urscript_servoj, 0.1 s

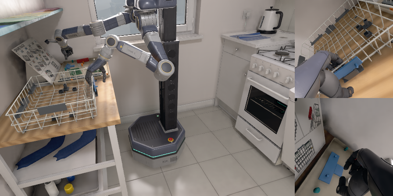R joints -22 81 91 41 -122 -72 80, 641 -312 902, 0 0 -100, -1 -100 0, 9, tips 18 30 106, 18 64 107, 6 44 74, -10 40 66, -21 39 60. L joints 93 42 -86 127 37 -84 19, 402 289 923, -1 0 -100, -100 0 1, 51, tips 15 -14 124, 21 -79 125, 4 -80 125, -12 -80 122, -33 -81 110. Torso joints 579. Base. Camera 340 1257 1328, -19 -85 -50, -97 25 -6
servoj([-0.3822, 1.4084, 1.5921, 0.7119, -2.1210, -1.2590, 1.3898]) # right
rq_move(232) # right
set_thumb([0.018, 0.030, 0.106]) # right
set_index([0.018, 0.064, 0.107]) # right
set_middle([0.006, 0.044, 0.074]) # right
set_ring([-0.010, 0.040, 0.066]) # right
set_little([-0.021, 0.039, 0.060]) # right
servoj([1.6186, 0.7412, -1.4954, 2.2092, 0.6504, -1.4648, 0.3238]) # left
rq_move(120) # left
set_thumb([0.015, -0.014, 0.124]) # left
set_index([0.021, -0.079, 0.125]) # left
set_middle([0.004, -0.080, 0.125]) # left
set_ring([-0.012, -0.080, 0.122]) # left
set_little([-0.033, -0.081, 0.110]) # left
set_torso([0.579])
set_base([0.000, 0.000, 0.0000])

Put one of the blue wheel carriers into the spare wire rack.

servoj([-0.3858, 1.4079, 1.5928, 0.7189, -2.1200, -1.2559, 1.3877]) # right
set_middle([0.006, 0.043, 0.073]) # right
servoj([1.7550, 0.7228, -1.5811, 2.2879, 0.6421, -1.4720, 0.3128]) # left
rq_move(123) # left
set_index([0.020, -0.077, 0.125]) # left
set_middle([0.005, -0.079, 0.125]) # left
set_little([-0.031, -0.068, 0.110]) # left
set_base([0.000, 0.000, 0.0002])
